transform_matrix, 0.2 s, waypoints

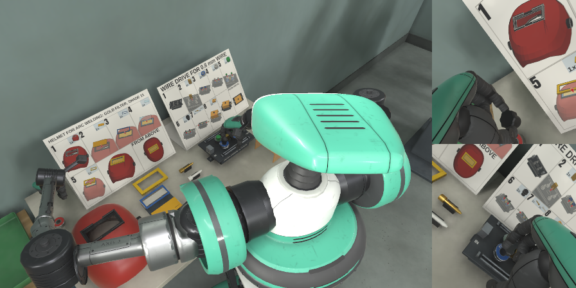R 458 -54 153, 0 1 -100, 89 45 0, 32, tips 15 14 124, 15 79 125, 6 44 74, -10 40 66, -21 39 59. L 477 573 135, 0 0 -100, -90 -44 -1, 12, tips 15 -28 124, 15 -64 125, 7 -45 63, -10 -42 56, -22 -42 51. Base. Camera -287 313 1032, 63 -26 -73, -38 -93 0
right matrix: -0.450 0.893 0.000 0.458 0.893 0.450 0.006 -0.054 0.005 0.003 -1.000 0.153; gripper: 0.032; thumb: 0.015 0.014 0.124; index: 0.015 0.079 0.125; middle: 0.006 0.044 0.074; ring: -0.010 0.040 0.066; little: -0.021 0.039 0.059
left matrix: 0.441 -0.897 0.004 0.477 -0.897 -0.441 0.004 0.573 -0.002 -0.005 -1.000 0.135; gripper: 0.012; thumb: 0.015 -0.028 0.124; index: 0.015 -0.064 0.125; middle: 0.007 -0.045 0.063; ring: -0.010 -0.042 0.056; little: -0.022 -0.042 0.051
base: 0.000 0.000 0.000

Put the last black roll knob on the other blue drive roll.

right matrix: -0.450 0.893 0.000 0.458 0.893 0.450 0.005 -0.054 0.005 0.003 -1.000 0.153; gripper: 0.033; middle: 0.006 0.043 0.073
left matrix: 0.514 -0.858 -0.010 0.460 -0.858 -0.514 -0.001 0.519 -0.004 0.009 -1.000 0.161; gripper: 0.000; thumb: 0.016 -0.041 0.121; index: 0.017 -0.052 0.121; ring: -0.011 -0.043 0.056; little: -0.021 -0.041 0.052
